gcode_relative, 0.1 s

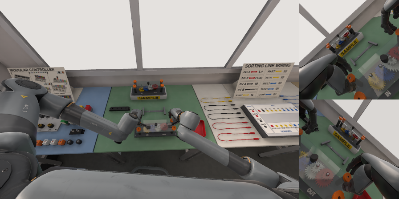R 445 -130 900, 0 0 -100, 98 20 0, 32, tips 16 23 123, 26 71 125, 6 70 124, -13 40 63. L 425 93 901, 1 1 -100, -100 2 -1, 32, tips 17 -23 124, 26 -71 124, 6 -71 124, -13 -40 66. Base. Camera 126 4 1506, 62 4 -78, 6 -100 0

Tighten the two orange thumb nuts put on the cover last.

T2 G91 G1 X0.0 Y0.0 Z0.0 A0.0 B0.0 C0.0 S31.7
